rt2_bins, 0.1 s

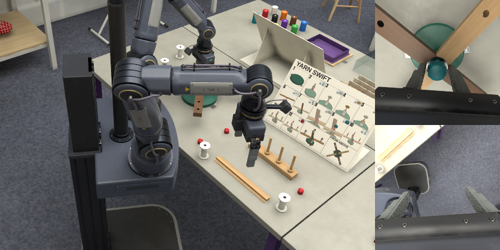R 288 -397 414, 0 0 -100, 0 -100 0, 110. L 354 362 129, 0 1 -100, -34 94 1, 46. Base. Camera -88 -1224 1260, 18 73 -66, 98 -18 7

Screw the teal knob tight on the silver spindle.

0 128 128 128 128 128 128 0 128 128 128 128 128 148 148 128 128 128
